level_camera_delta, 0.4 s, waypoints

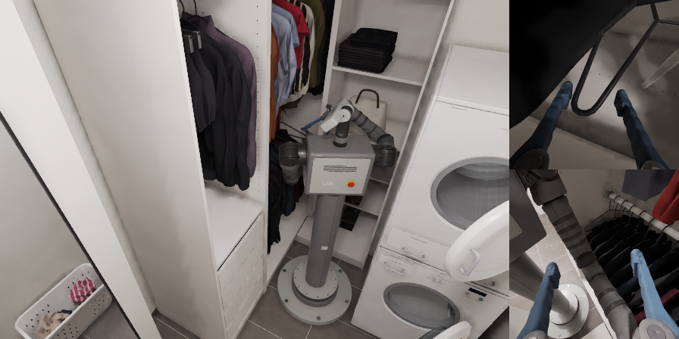R 346 1088 1664, -75 50 -44, -56 -13 81, 124. L 350 1350 2050, -18 29 94, -8 -96 28, 75. Camera 2230, -1 63 77, 100 1 0

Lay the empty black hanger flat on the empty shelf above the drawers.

R500500500 L513475485528503512500
